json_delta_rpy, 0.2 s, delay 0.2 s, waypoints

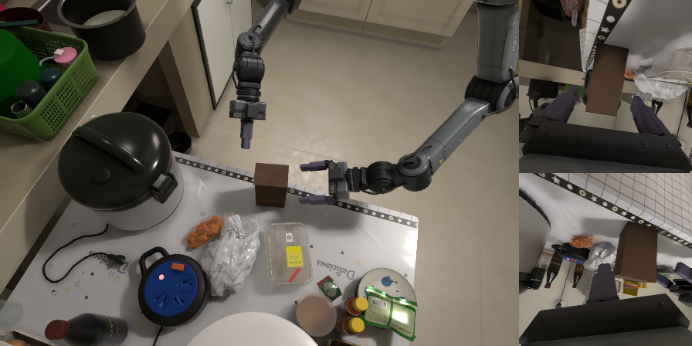R 519 86 161, 49 61 -62, -87 37 -33, 0. L 434 264 110, 73 -59 -34, 62 78 0, 94. Base. Camera 751 531 917, -25 -40 -88, -84 55 -1

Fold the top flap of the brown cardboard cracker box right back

{"right": {"position": {"x": 0.2, "y": 0.1, "z": -2.8}}, "left": {"position": {"x": 0.2, "y": -0.1, "z": -3.0}, "rotation": {"roll": 0.0, "pitch": -0.1, "yaw": 0.1}}, "base": {"forward": -0.5, "left": 0.3, "turn_left": 0.0}}
